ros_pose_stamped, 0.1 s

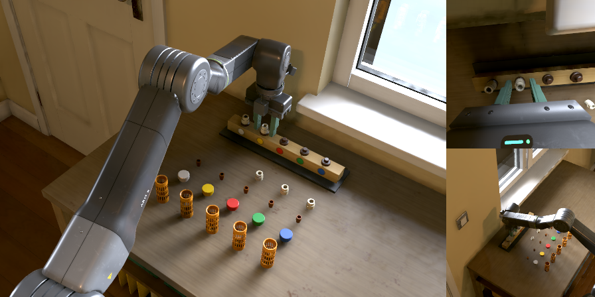R 781 63 60, 0 -1 -100, 1 -100 1, 38. Base. Camera -86 -402 940, 59 40 -70, 59 -81 3
pose: {position: {x: 0.7810, y: 0.0633, z: 0.0598}, orientation: {x: 1.000, y: 0.004, z: -0.001, w: 0.004}}
gripper: {position: 0.0378}
base: {forward: 0.0000, left: 0.0000, turn_left: 0.000}

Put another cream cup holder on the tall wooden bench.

pose: {position: {x: 0.7811, y: 0.0632, z: 0.0600}, orientation: {x: 1.000, y: 0.004, z: -0.001, w: 0.004}}
gripper: {position: 0.0328}
